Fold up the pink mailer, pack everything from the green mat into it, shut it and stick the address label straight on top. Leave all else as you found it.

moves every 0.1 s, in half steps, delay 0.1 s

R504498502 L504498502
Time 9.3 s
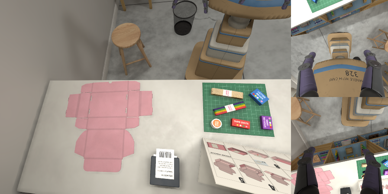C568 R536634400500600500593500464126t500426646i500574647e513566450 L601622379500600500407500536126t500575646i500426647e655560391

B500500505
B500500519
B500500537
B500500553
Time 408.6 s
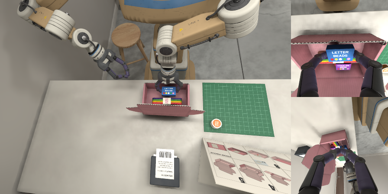C568 R458652331550583476543500590000t500496646i500507647e380596377 L506680319499598479600500492064t500543646i500462646e553585332

L505528504
L505514502
L504504502
hold
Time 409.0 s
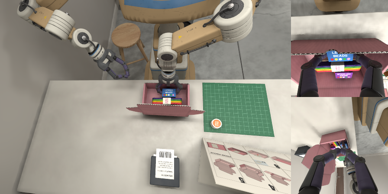C568 R458652331550583476543500590000t500496646i500507647e380596377 L506687319499598479600500492064t500543646i500462646e553590333

hold
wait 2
L504496502
L505496502
hold
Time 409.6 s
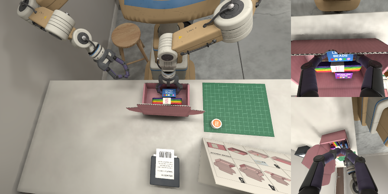C568 R458652331550583476543500590000t500496646i500507647e380596377 L506687319498598479600500492064t500543646i500462646e553590333

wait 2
L504500502
L504506502
L504510502
L503510503
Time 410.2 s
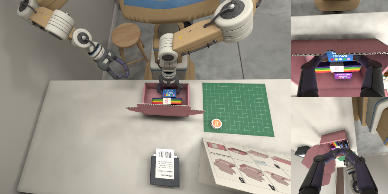C568 R458652331550583476543500590000t500496646i500507647e380596377 L506688319499598478600500492064t500543646i500462646e553590333

L503508503
L501496503
hold
L502498501
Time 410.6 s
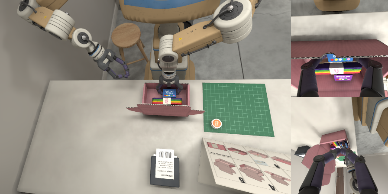C568 R458651331550583476543500590000t500496646i500507647e380596377 L506689319499598478600500492064t500542646i500462646e553591333

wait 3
Lt500490499i500515498
Lt500497500i500504500
Lt500501500i500499500
Lt500503500i500497500
Lt500505500i500494500
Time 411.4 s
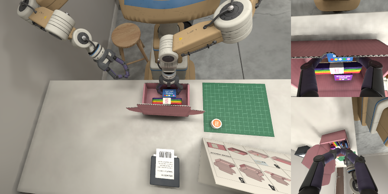C568 R458652331550583476543500590000t500496646i500507647e380596377 L506689319498598479600500492067t500544646i500460646e553591333

Lt500509500i500489500
Lt500505500i500492500
Lt500501500i500496500
hold
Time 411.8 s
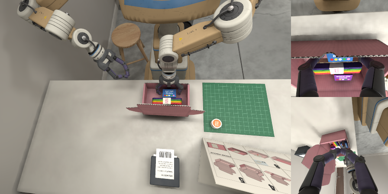C568 R458652331550583476543500590000t500496646i500507647e380596377 L506689319498598479600500492083t500550646i500451647e553591333

hold
L502492501
L504470502
L506446501
L513434499
L523432497
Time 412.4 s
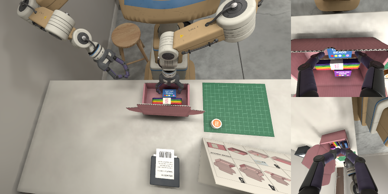C568 R458652331550583476543500590000t500496646i500507647e380596377 L507684319498598478600500492083t500550646i500451647e555588332

L540438489
L556450481503502499500
L573466473503504499500
L585480465501506498500e579476484
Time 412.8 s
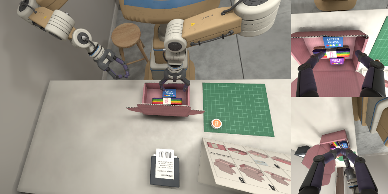C568 R458652331551583476543500590000t500496646i500507647e380596377 L514672317498598479600500492082t500550646i500451647e563580329

L591492461500506500500
L589496460500506500500
L588498458500506500500
L585502456501508498500
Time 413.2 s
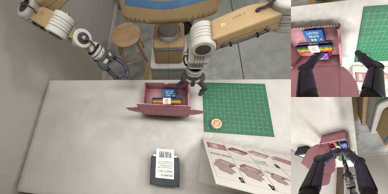C568 R458651331550583476543500590000t500496646i500507647e380596377 L531669309497598479599500488082t500550646i500451647e581576326

L580504452500508500500
L576508446500508500500
L569514441500508500500e539502506
L562518438500510500500
